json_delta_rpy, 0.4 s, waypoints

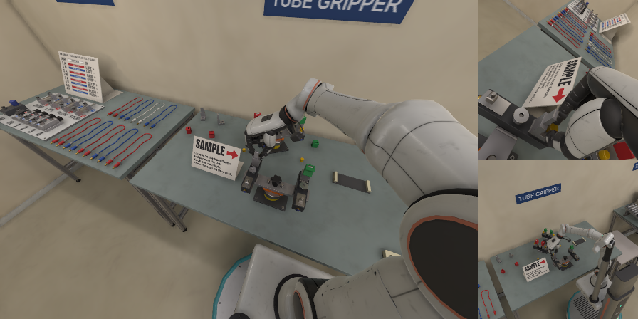R 454 285 165, 1 0 -100, 0 100 0, 2, tips 21 49 176, 23 79 178, 9 65 89, -15 61 80, -31 60 72. Base. Camera 13 186 643, 61 25 -76, 38 -93 0

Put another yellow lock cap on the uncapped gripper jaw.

{"arm": {"position": {"x": 0.1, "y": -0.3, "z": -1.8}, "grip": 0.00, "thumb": {"thumb_x": 3.0, "thumb_y": 14.3, "thumb_z": -4.1}, "index": {"index_x": 2.8, "index_y": -13.6, "index_z": -4.7}, "middle": {"middle_x": 0.0, "middle_y": 0.0, "middle_z": -0.1}, "ring": {"ring_x": 0.0, "ring_y": 1.0, "ring_z": -1.0}, "little": {"little_x": 0.8, "little_y": 0.0, "little_z": 0.5}}}
